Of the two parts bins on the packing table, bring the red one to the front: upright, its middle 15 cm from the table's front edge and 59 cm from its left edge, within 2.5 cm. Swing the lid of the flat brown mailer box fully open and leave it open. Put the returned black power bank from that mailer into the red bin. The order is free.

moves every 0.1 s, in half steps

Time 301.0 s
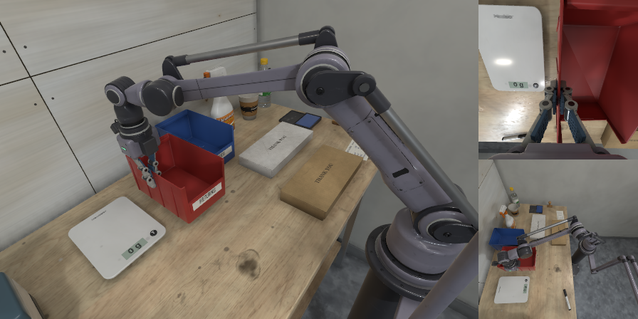C538 R431610374500600499563501578002

R522494478
R546490454504500498500
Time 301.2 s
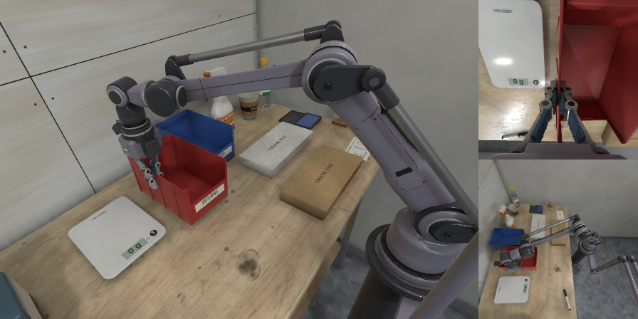C538 R435609371500600499563501578002

R561490435
R570492428
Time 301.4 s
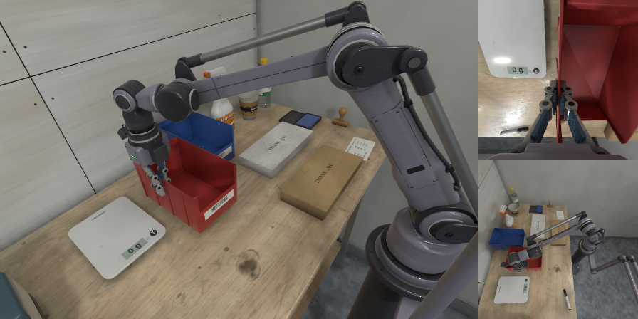C538 R442608363500600501563500578002

R574496425
R574500423
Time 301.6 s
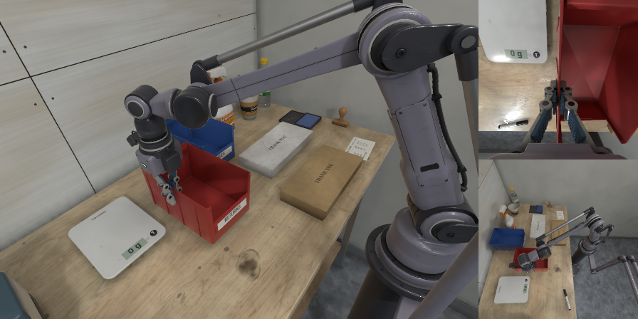C538 R450608355500600501563500578003

R572502424
R572502426
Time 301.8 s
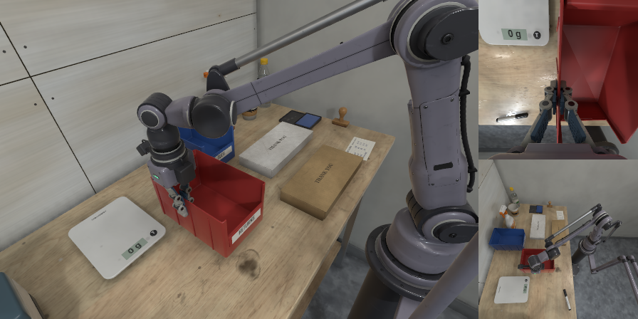C538 R458609346500600501563500578003

R572502426500500500500
R572502426
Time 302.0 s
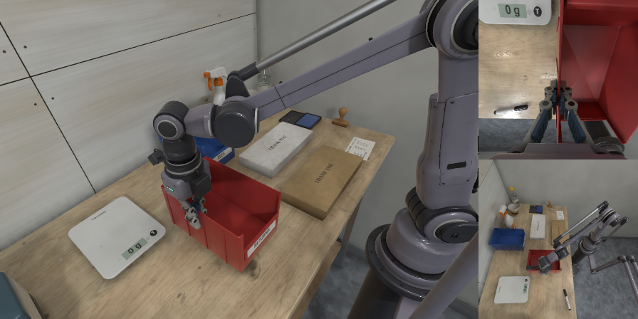C538 R466609338499600500563500577003

R568510430
R559520437
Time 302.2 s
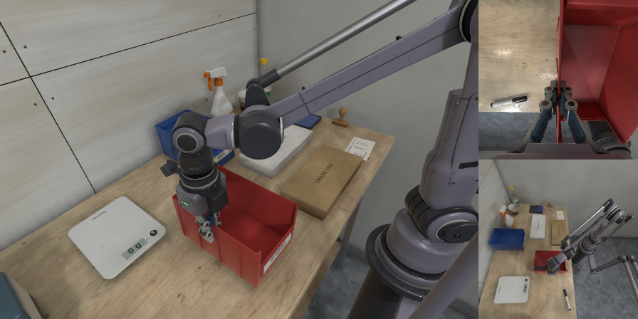C538 R474611330499600500563500577003

R539530459
R518536480
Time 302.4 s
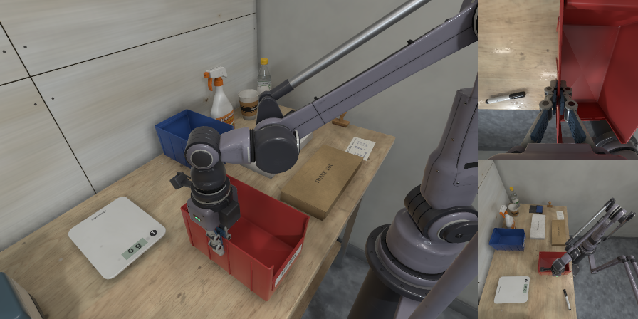C538 R477615326499600500563500577003

R505524494
R502508498
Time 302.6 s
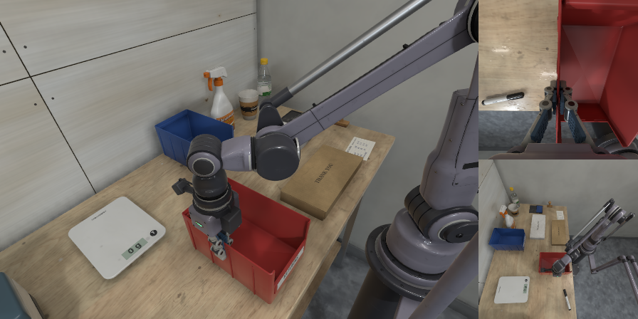C538 R478616326500600500563500578002

hold
hold
R500504500500500500530
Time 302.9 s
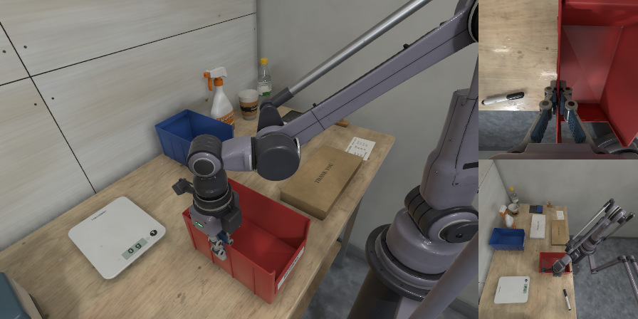C538 R478616326500600500563500578002

hold
hold
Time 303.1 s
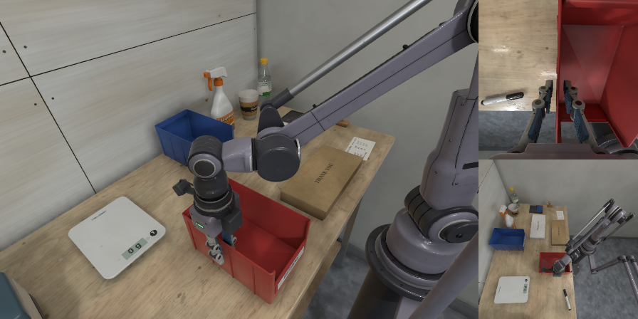C538 R478617326500600500563500578032

hold
R498496500
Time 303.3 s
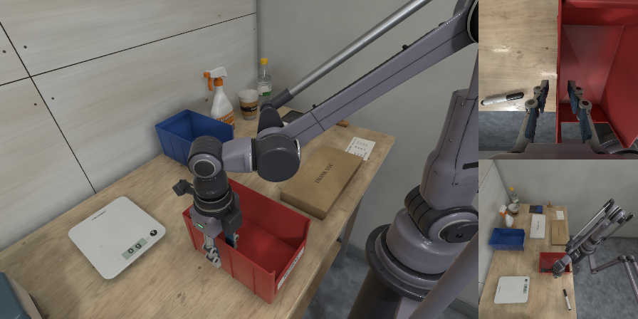C538 R478617326500600500563500578036

R498470500
R500440502
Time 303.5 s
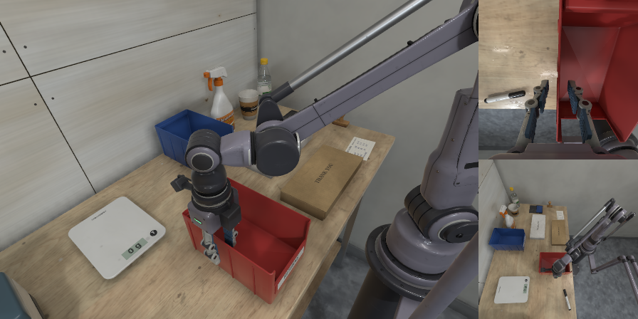C538 R478612326500600500563500578036

R506420503500502500500
R513416509500508502511
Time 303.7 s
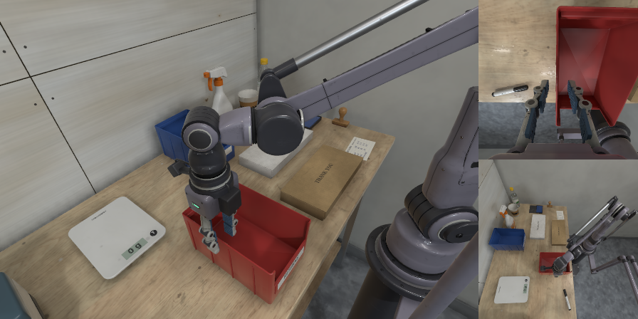C538 R479603326500600500564500577036

R530444525498520504500
R548480540499530506519
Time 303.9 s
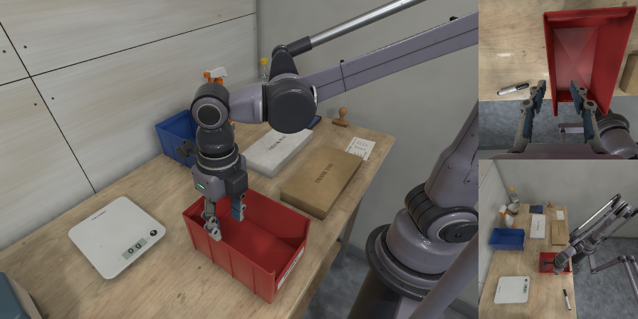C538 R483598330498600500571502570051

R554498544499534506500
R554502544501536506509
